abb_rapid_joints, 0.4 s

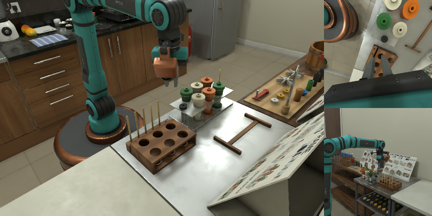R joints 15 0 95 0 84 55, 643 -152 198, 0 1 -100, 94 34 0, 20. Camera 997 -751 570, -46 69 -56, 85 52 -5
MoveAbsJ [14.7,0.3,95.4,0.4,84.0,55.3], vmax, fine, tool0;
g_MoveTo 19.8;

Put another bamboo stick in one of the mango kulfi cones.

MoveAbsJ [20.1,-0.5,98.6,-0.1,81.7,50.0], vmax, fine, tool0;
